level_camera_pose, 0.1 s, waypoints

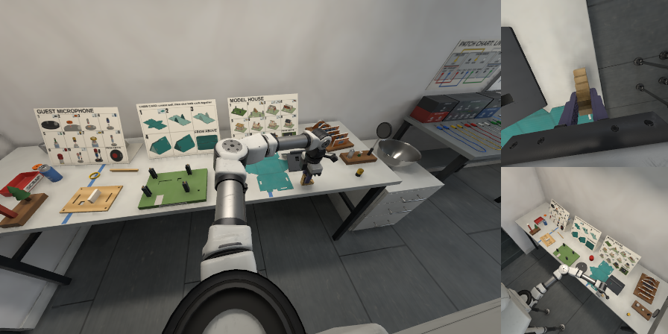R 259 585 521, 1 100 1, 15 1 -99, 22. Base. Camera 650, 0 70 71, 100 0 0
R565646380501600501515501401022 B500500500

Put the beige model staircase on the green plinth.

R565642380501600501516501401000
